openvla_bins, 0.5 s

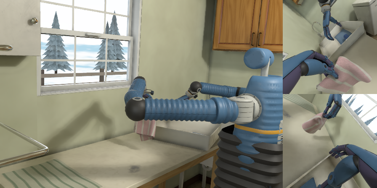R 293 153 2044, -5 99 16, -99 -7 12, 116, tips 15 -27 139, 23 111 142, 6 111 142, -11 112 138. L 37 125 1884, -6 98 16, -48 12 -87, 6, tips 17 -33 144, 23 -54 142, 6 -52 142, -11 -49 137. Camera 703, 5 -99 -16

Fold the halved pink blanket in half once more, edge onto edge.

53 158 87 130 109 125 255 128 128 128 128 128 128 128 128 128 128 128 128 89 164 78 127 135 129 0 128 128 128 128 128 128 128 128 128 128 128 128
